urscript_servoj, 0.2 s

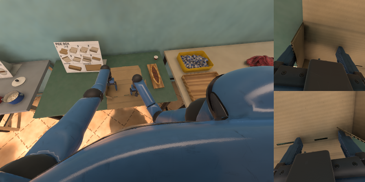R joints -10 7 97 0 -104 21, 473 -144 23, 1 1 -100, -19 -98 -1, 94. L joints -15 48 28 0 -94 4, 588 85 19, -29 8 -95, -20 -98 -3, 94. Torso joints 692. Base. Camera 87 -19 800, 46 -15 -88, -31 -95 0
servoj([-0.1749, 0.1271, 1.6971, 0.0071, -1.8156, 0.3647]) # right
rq_move(0) # right
servoj([-0.2541, 0.8445, 0.4821, -0.0065, -1.6364, 0.0614]) # left
rq_move(1) # left
set_torso([0.692])
set_base([0.000, 0.000, 0.0000])

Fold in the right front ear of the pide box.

servoj([-0.1643, 0.1518, 1.6619, 0.0000, -1.8239, 0.3514]) # right
servoj([-0.2668, 0.8930, 0.3363, -0.0401, -1.5530, 0.0941]) # left
rq_move(0) # left
set_torso([0.691])
set_base([0.000, 0.000, 0.0003])
